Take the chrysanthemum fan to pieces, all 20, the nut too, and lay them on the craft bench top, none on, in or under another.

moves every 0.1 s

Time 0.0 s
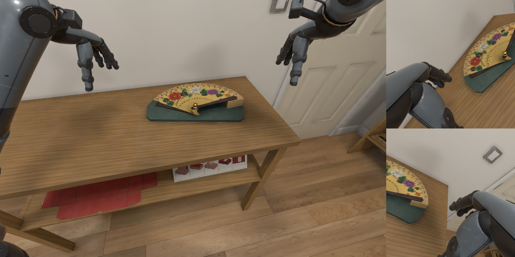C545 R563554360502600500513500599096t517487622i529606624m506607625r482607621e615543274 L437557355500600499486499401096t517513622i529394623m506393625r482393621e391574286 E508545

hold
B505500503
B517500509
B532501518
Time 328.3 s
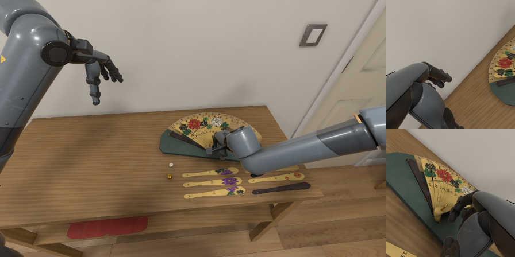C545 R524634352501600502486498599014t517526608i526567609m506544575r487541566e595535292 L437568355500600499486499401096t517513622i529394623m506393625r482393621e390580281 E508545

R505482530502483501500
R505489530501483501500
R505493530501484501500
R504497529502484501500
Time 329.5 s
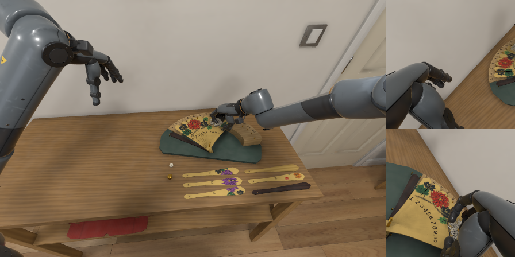C545 R528630383494600506431492572014t517526608i526567609m506544575r487541566e581533299 L437568355500600499486499401096t517513622i529394623m506393625r482393621e390580281 E508545

hold
hold
L500500500
R501499500
R502500500
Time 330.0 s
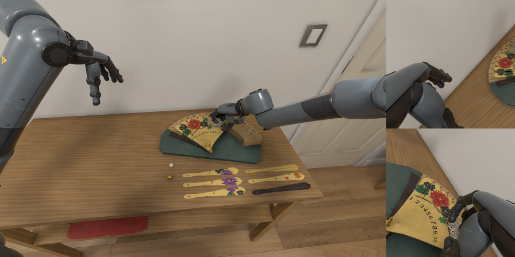C545 R529630383495600506432492572014t517526608i526567609m506544575r487541566e581533299 L437568355500600499486499401096t517513622i529394623m506393625r482393621e390580281 E508545

R503500500 B500500501
L499500499 B500500503
R502500499500501500500 L497500498500499500500 B500500505
R502500499 L495500498 B500500508
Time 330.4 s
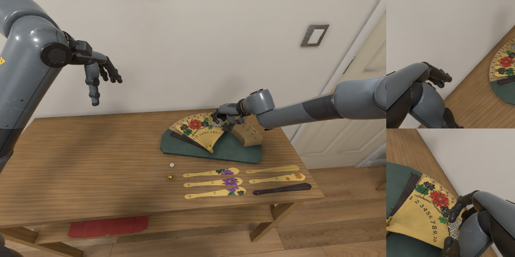C545 R530630382495600506432492573014t517526608i526567609m506544575r487541566e582533298 L436568355500600499487499401096t517513622i529394623m506393625r482393621e390580281 E508545

R503499499 L495499498 B500500509
R505499498500501500500 L496499498500499500500 B500500510
R509500498500502500500 B500500510
R512500497 L499500499 B500500511
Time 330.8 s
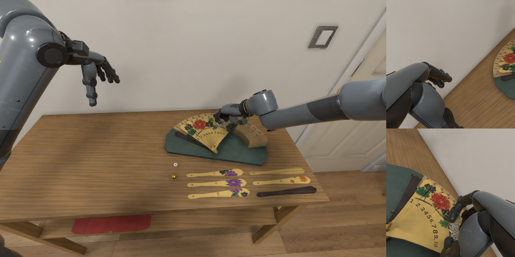C545 R533630382495600506433492574014t517526608i526567609m506544575r487541566e584533297 L435568354500600499488499401096t517513622i529394623m506393625r482393621e389580280 E508545

R513500497500502500500 L498500499 B500500513
R513500497500503500500 L497500499 B500500514
R513500497 L497500498500499500500 B500500515
R515500496500502500500 L497500498 B500500516
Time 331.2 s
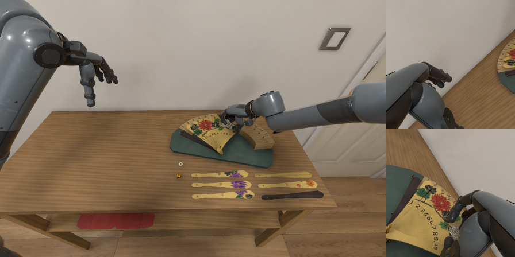C545 R539630381495600507436492576014t517526608i526567609m506544575r487541566e588533295 L434568354500600499488499401096t517513622i529394623m506393625r482393621e389581280 E508545

R517500495500503500500 L498500499 B500500518
R518500494500504500500 L498500499 B500500518
R519500494500504500500 L498499499 B500500519
R520500493499503500500 L498499499500499500500 B500500520
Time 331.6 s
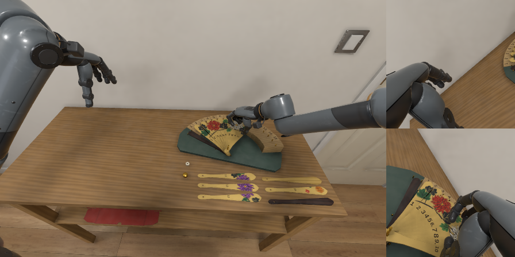C545 R547630378495600507440492580014t517526608i526567609m506544575r487541566e594532291 L433568353500600499489499401096t517513622i529394623m506393625r482393621e389581279 E508545

R521500493500503500500 L498500499 B500500521
R521500493500504500500 L498500499 B500500521
R523500492500504500500 L499500499 B500500522
R523499491500504500500 L499500499 B500500523
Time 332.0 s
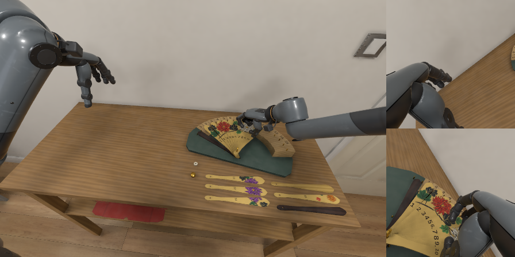C545 R557630375495600507445491583014t517526608i526567609m506544575r487541566e600532286 L432568353500600499489499401096t517513622i529394623m506393625r482393621e389581279 E508545

R524500490500505500500 L498500499 B500500523
R524500489499505500500 L498500499 B500500524
R525500489499504500500 L499500499500499500500 B500500524
R524500489500504500500 B501500525
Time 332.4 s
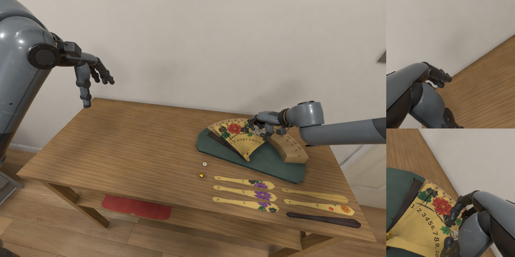C545 R567630371496600507451492587014t517526608i526567609m506544575r487541566e607531280 L431568353500600499490499400096t517513622i529394623m506393625r482393621e389581278 E508545

R526501488500505500500 B501500524
R526500487500505500500 L500500500 B500500525
R526500486500505500500 B500500525
R525500485500505500500 L499499498 B500500525
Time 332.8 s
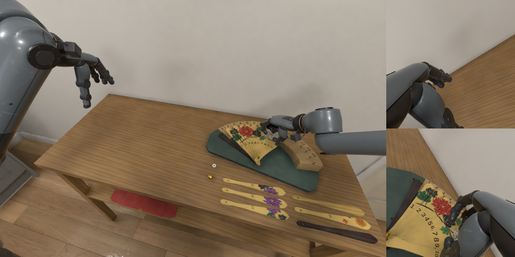C545 R579630365496600508458491590014t517526608i526567609m506544575r487541566e613532273 L431568353500600499490499400096t517513622i529394623m506393625r482393621e389581278 E508545

R524500485500505500500 B500500524
R525500485500505500500 L500500500 B500500524
R525500485500504500500 B500500524
R524500485499504500500 B500500524
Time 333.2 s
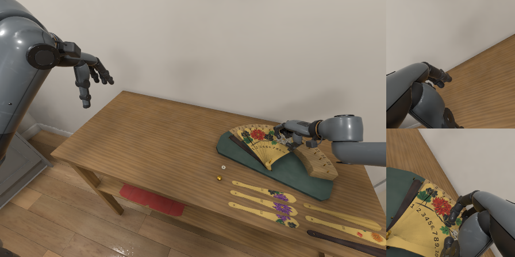C545 R590630359497600508464491593014t517526608i526567609m506544575r487541566e619532264 L431568353500600499490499400096t517513622i529394623m506393625r482393621e389581278 E508545

R522500485499505500500 L501500500 B500500523
R522500484500505500500 B500500523
R523501483500505500500 L501499501 B500500522
R522500484500504500500 B500500522
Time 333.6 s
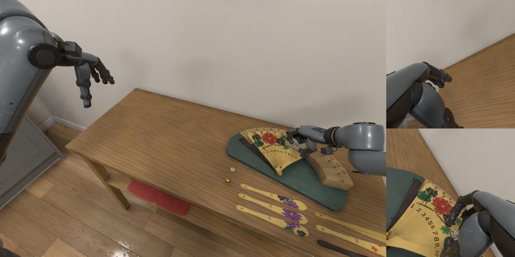C545 R599630352498600508471492595014t517526608i526567609m506544575r487541566e622531256 L432568353500600499490499400096t517513622i529394623m506393625r482393621e389581278 E508545

R521500484500504500500 L502500500500501500500 B500500521
R519500484500504500500 B500500520
R518500484500504500500 L501500501 B500500519
R518500484500504500500 L502500501 B500500518
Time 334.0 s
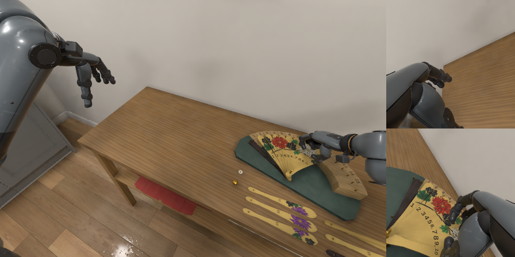C545 R608630345498600509477491597014t517526608i526567609m506544575r487541566e625531248 L432568353500600499489499401096t517513622i529394623m506393625r482393621e389581279 E508545

R517500484499504500500 L502500501 B500500517
R515500486499504500500 L502500501 B500500516
R514500487500504500500 L502500501500501500500 B500500516
R514501487500503500500 L502500501 B500500514
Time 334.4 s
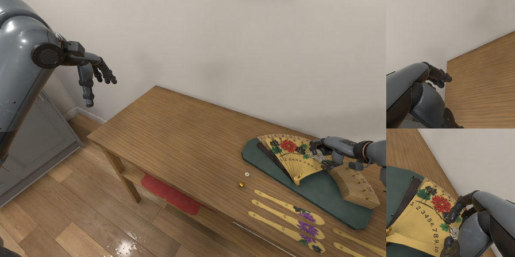C545 R615630339499600508483492598014t517526608i526567609m506544575r487541566e625531241 L433568354500600499488499401096t517513622i529394623m506393625r482393621e389581279 E508545

R513500487500503500500 L503500501 B500500513
R512500488500503500500 L503499501 B500500511
R511501488500502500500 L503499501 B500500511
R509500490500502500500 L503500501500501500500 B500500509
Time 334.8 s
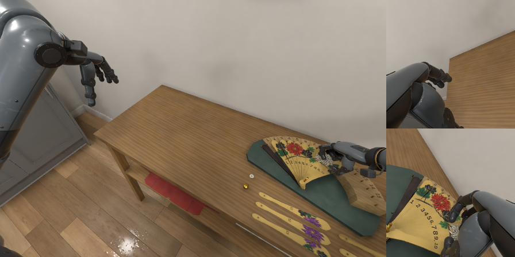C545 R620630334499600508486492599014t517526608i526567609m506544575r487541566e626531236 L434568354500600499488499401096t517513622i529394623m506393625r482393621e389580280 E508545

R508500491500502500500 L502501501 B500500508
R507500492500502500500 L502500501 B500500506
R506500493500502500500 L503500501 B500500505
R505500494 L503500501500501500500 B500500504
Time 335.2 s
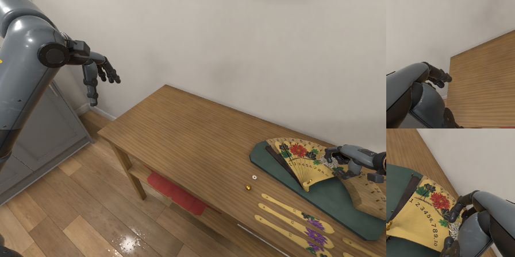C545 R623630331499600509489491599014t517526608i526567609m506544575r487541566e626531233 L436568355500600499487499401096t517513622i529394623m506393625r482393621e389580280 E508545

R505500495499501500500 L503500501
R504500496e501502497 L503500501
R502500497500501500500 L503500502
R503502496 L503500502500501500500
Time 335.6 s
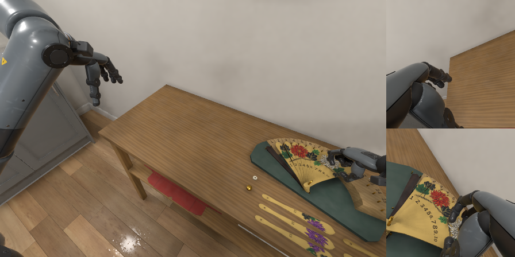C545 R624630329500600508491492599014t517526608i526567609m506544575r487541566e626532231 L437568355500600499486499401096t517513622i529394623m506393625r482393621e390580280 E508545

hold
hold
hold
E492500
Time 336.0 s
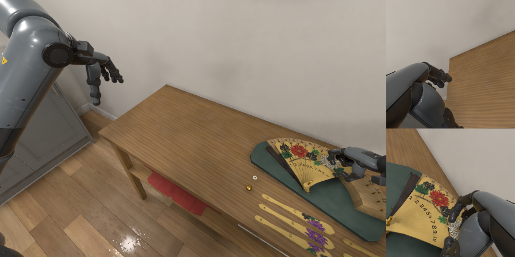C545 R624630330499600508491492599014t517526608i526567609m506544575r487541566e626532231 L437568355500600499486499401096t517513622i529394623m506393625r482393621e390580281 E508545

E468501
E435501
E407502
E395502
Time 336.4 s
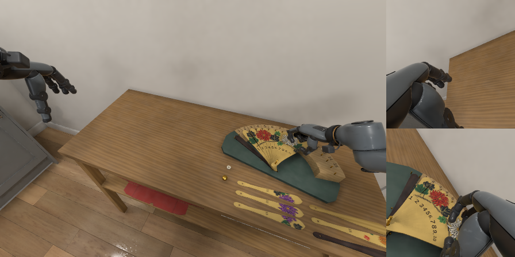C545 R592630360497600508464492593014t517526608i526567609m506544575r487541566e621532266 L405568333500600499514499401096t517513622i529394623m506393625r482393621e380580248 E492546

E404502
E431501
R499500500
hold
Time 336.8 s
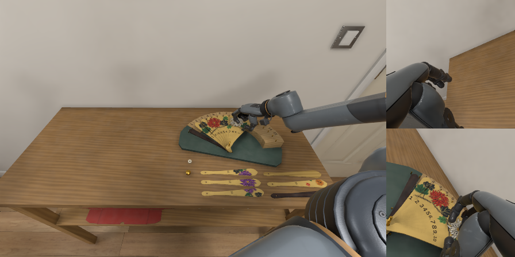C546 R550630381495600507438492578014t517526608i526567609m506544575r487541566e605532299 L379568301501600499542499409096t517513622i529394623m506393625r482393621e380580213 E475546

hold
hold
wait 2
Ri500499500
R500501500t500501500i500498499
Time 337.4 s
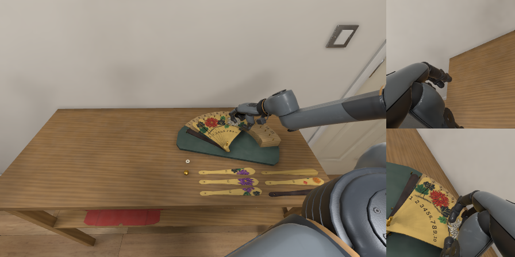C546 R549630381495600507438492578013t517526608i526567609m506544575r487541566e605532300 L378568300501600500542499409096t517513622i529394623m506393625r482393621e380580211 E475546

R500503500t500503499i500496498m500500497r500500498
R500507500t500501500i500499500m500499500r500499500
R500511500t500502499i500498499m500500499r500500499
R499512500t500500501i500501501m500500502r500500501
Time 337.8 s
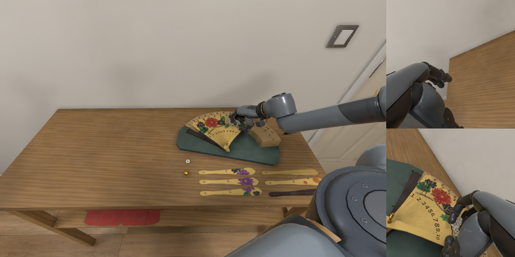C546 R549634381495600506438492578010t518528607i526564608m506544574r487540566e605534301 L378568300501600500542499409096t517513622i529394623m506393625r482393621e380580211 E475546

R500512500
R500512500m500500501
R500512500t500499500
R500511501
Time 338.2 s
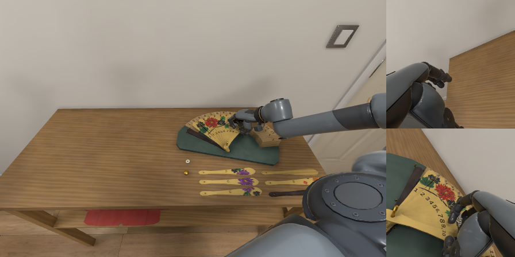C546 R549639381495600506438492578011t517527608i526565609m506544575r487540566e606539301 L378568300501600500542499409096t517513622i529394623m506393625r482393621e380580211 E475546

R500509501
R500507500
R500505500
R500504500
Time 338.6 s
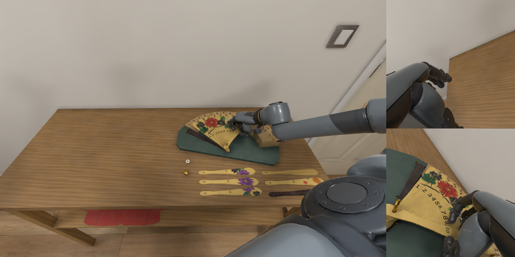C546 R549642381495600506438492578011t517527608i526565609m506544575r487540566e606543302 L378568300501600500542499409096t517513622i529394623m506393625r482393621e380580211 E475546

R500503500
R500503500
hold
R500501500
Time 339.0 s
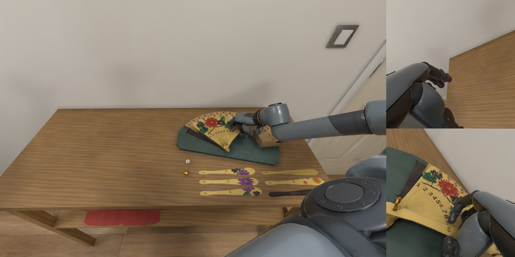C546 R549643381495600506438492578011t517527608i526565609m506544575r487540566e607544302 L378568300501600500542499409096t517513622i529394623m506393625r482393621e380580211 E475546

hold
hold
hold
Rt500504500i500497500
R499500500t500505500i500495500
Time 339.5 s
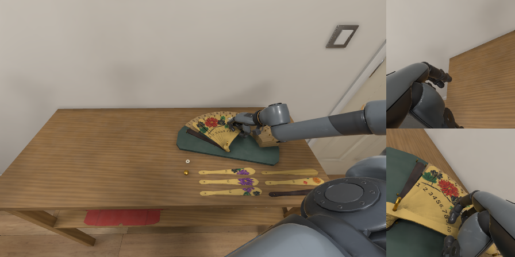C546 R549643381495600507438492578009t517529608i525564609m506544575r487540566e607544302 L378568300501600500542499409096t517513622i529394623m506393625r482393621e380580211 E475546

hold
R500500500t500501500i500495500
Rt500497500i500499500
Rt500500499i500498499m500500499r500500499
Rt501502498i500498498m500500497r500500497
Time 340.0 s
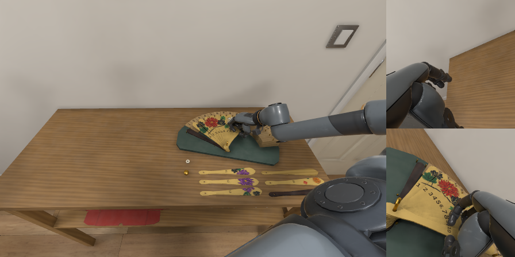C546 R548643381495600506438492578006t517529608i525560609m506544574r487540566e607544302 L378568300501600500542499409096t517513622i529394623m506393625r482393621e380580211 E475546

Rt501504498i500497498
Ri500496499m500500497r500500497
Rm500500497r500500497
Rt500502500m500500497r500500497
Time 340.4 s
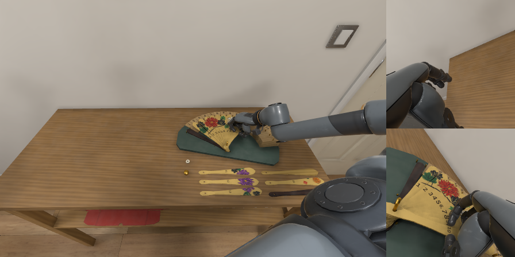C546 R548643381495600507438492578006t517530607i525560609m506544570r487540562e606544302 L378568300501600500542499409096t517513622i529394623m506393625r482393621e380580211 E475546

Rm500500497r500500497
Rm500500497r500501498
R501501500
hold
R500500500499500499500
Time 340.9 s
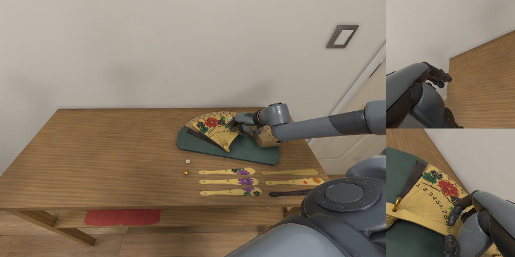C546 R549643381495600507438492578006t517530607i525560609m506544567r487541559e607544302 L378568300501600500542499409096t517513622i529394623m506393625r482393621e380580211 E475546

R499499500498500497500
R498498500497500497500m500501499
R499497500497500496500t500501499i500498498
R501495500498500496500m500500501r500500501
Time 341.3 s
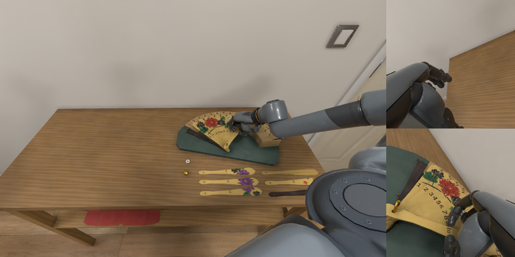C546 R548643381499600503437497578006t517529608i525559609m506545566r487541559e603538305 L378568300501600499542499409096t517513622i529394623m506393625r482393621e380580211 E475546

R501495500499500497500
R500496500i500498499m500499502
R500495500e499495500
R500496500499500500500
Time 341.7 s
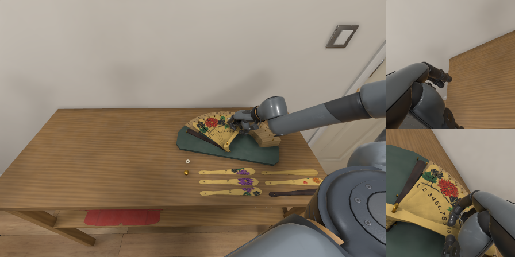C546 R548641381502600502437500578006t517530607i525560608m506544568r487541560e601534306 L378568300501600499542499409096t517513622i529394623m506393625r482393621e380580211 E475546

R499497500e500498499
hold
R500500498
hold
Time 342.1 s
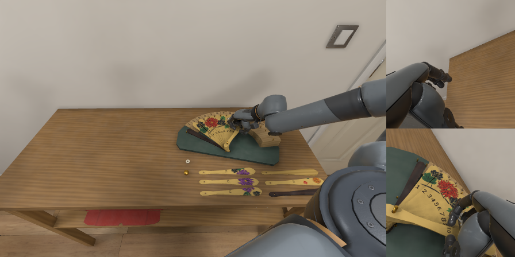C546 R548640381502600501437500578006t517530607i525560608m506544568r487541560e601534306 L378568300501600500542499409096t517513622i529394623m506393625r482393621e380580211 E475546

hold
R500499500
R500497500
R500495500
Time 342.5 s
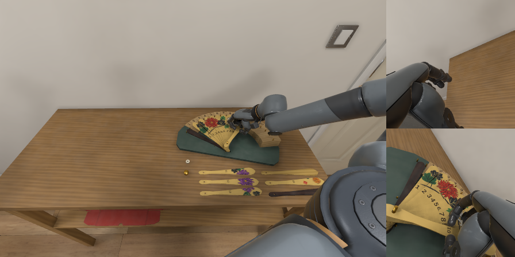C546 R548639381502600501437500578006t517530607i525560608m506544568r487541560e601533306 L378568300501600500542499409096t517513622i529394623m506393625r482393621e380580211 E475546

R500495500
R500495500
R500494500e503500496
R500494500
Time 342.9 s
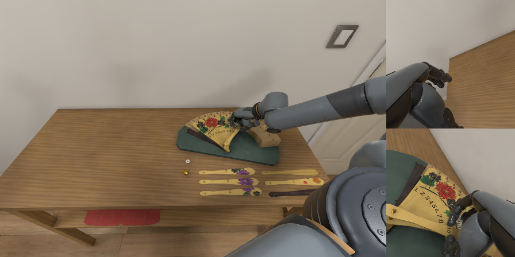C546 R548637381502600501437500578006t517530607i525560608m506544568r487541560e602532305 L378568300501600499542499409096t517513622i529394623m506393625r482393621e380580211 E475546

R501495499
R500494499
R500494500
R500494500
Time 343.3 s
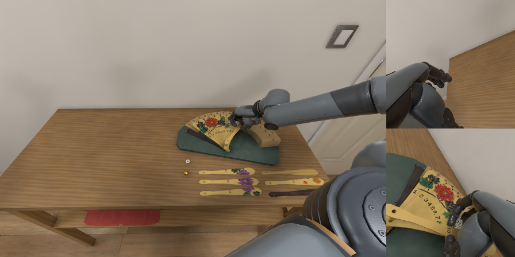C546 R548634381502600501437500578006t517530607i525560608m506544568r487541560e602531303 L378568300501600499542499409096t517513622i529394623m506393625r482393621e380580211 E475546

R500493500
R501492500e504501494
R500491500
R500492500
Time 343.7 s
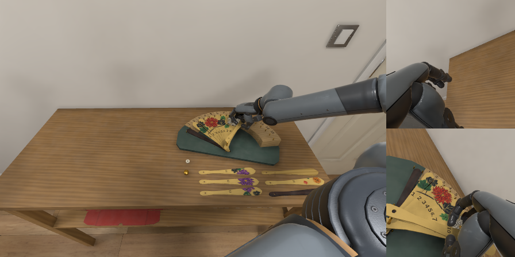C546 R549631381502600501438500578006t517530607i525560608m506544568r487541560e604531301 L378568300501600499542499409096t517513622i529394623m506393625r482393621e380580211 E475546

R499494501
R500497500
hold
hold
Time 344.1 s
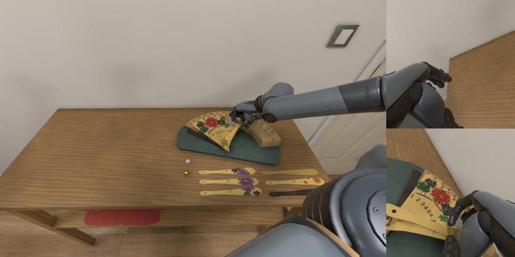C546 R549629381502600501438500578006t517530607i525560608m506544568r487541560e604531300 L378568300501600500542499409096t517513622i529394623m506393625r482393621e380580211 E475546

hold
R499500500
hold
R497500501500499500500
R494500501500498500500
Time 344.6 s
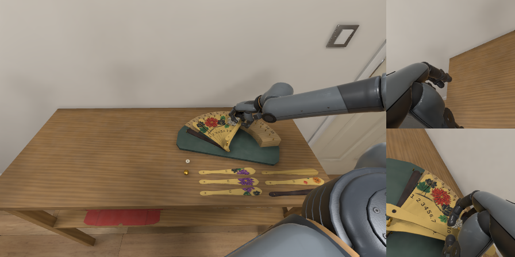C546 R548629381502600501437500578006t517530607i525560608m506544568r487541560e604531301 L378568300501600500542499409096t517513622i529394623m506393625r482393621e380580211 E475546

R489499502500497500500e498503505
R484500503500497500500
R480501504500495500500
R474500506500493500500
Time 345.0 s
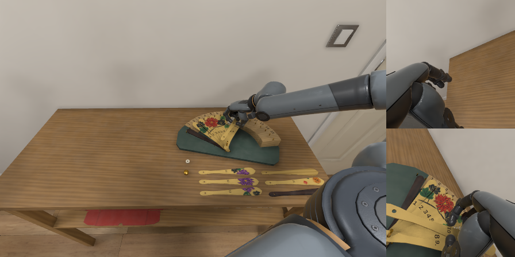C546 R541629383502600501433500574006t517530607i525560608m506544568r487541560e601532305 L378568300501600500542499409096t517513622i529394623m506393625r482393621e380580211 E475546

R469500507500493500500
R466500507500492500500
R465501507500491500500
R464500507500491500500
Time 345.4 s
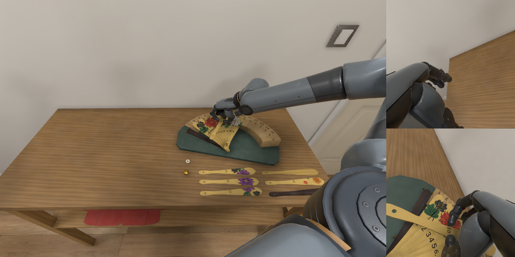C546 R527630385502600501424501565006t517530607i525560608m506544568r487541560e594532313 L378568300501600500542499409096t517513622i529394623m506393625r482393621e380580211 E475546

R464500507500491500500
R466500508500492500500
R467501508499492500500
R466500508499492501500
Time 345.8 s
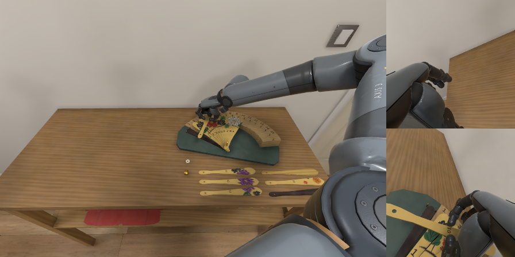C546 R512630388502600500416501555006t517530607i525560608m506544568r487541560e584534322 L378568300501600500542499409096t517513622i529394623m506393625r482393621e380580211 E475546

R465500508500491501500
R466501507500492500500
R467502507500492500500
R468503507500493500500e475511513
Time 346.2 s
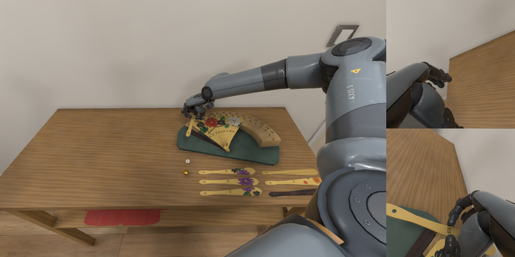C546 R497630391501600500410501543006t517530607i525560608m506544568r487541560e574540328 L378568300501600500542499409096t517513622i529394623m506393625r482393621e380580211 E475546

R469506507500494500500
R468508507501494500500t501502500i500496499r500500501
R469511506500495500500t501503500
R471511506500496500500i500496498m500501499r500500499
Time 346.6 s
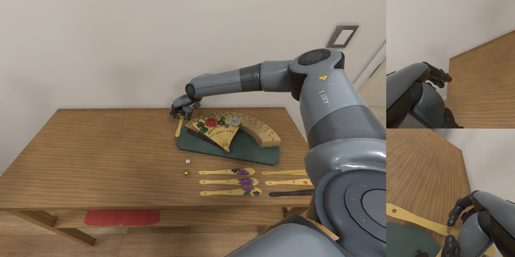C546 R483634394501600499406501535006t517529608i525559609m506544568r487541561e562547333 L378568300501600499542499409096t517513622i529394623m506393625r482393621e380580211 E475546

R472512506500496500500t501505499i500496498
R472512506501496501500m500500498
R472513506501496501500m500500499
R472513507501496500500e465518501
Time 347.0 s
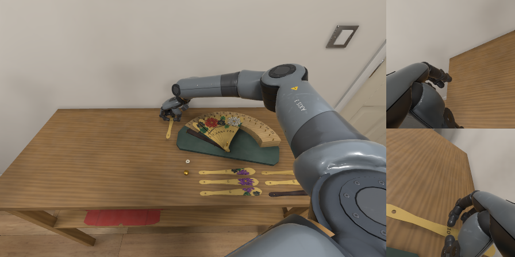C546 R471640397501600500404501529006t517529609i525559609m506544567r487541559e550556334 L378568300501600500542499409096t517513622i529394623m506393625r482393621e380580211 E475546

R472513507500496500500
R474512506500497500500
R478513505500498500500
R482512505501498500500
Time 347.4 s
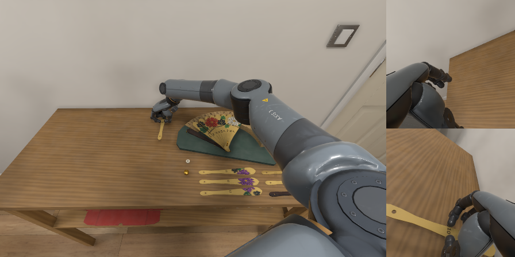C546 R459645399501600499403501524006t517529609i525559609m506544566r487541559e533564332 L378568300501600499542499409096t517513622i529394623m506393625r482393621e380580211 E475546

R487510504501498500500
R492510501e463514485
R494510497500499500500e478515487
R499509497e494518492
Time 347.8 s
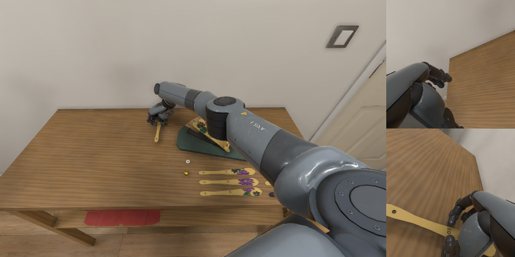C546 R455650399501600499402501522006t517529609i525559609m506544566r487541559e519572326 L378569300501600499542499409096t517513622i529394623m506393625r482393621e380580211 E475546

R503506501
R503502503501501500500e503507498
hold
R500499500
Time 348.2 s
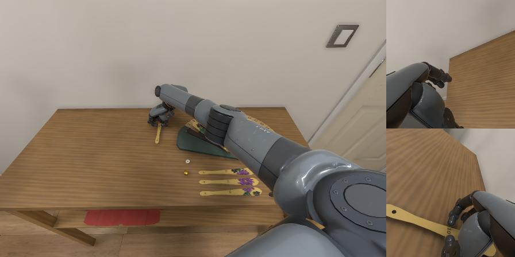C546 R456652399501600500403501522006t517529609i525559609m506544566r487541559e520575325 L378568300501600499542499409096t517513622i529394623m506393625r482393621e380580211 E475546

hold
R499500500
hold
hold
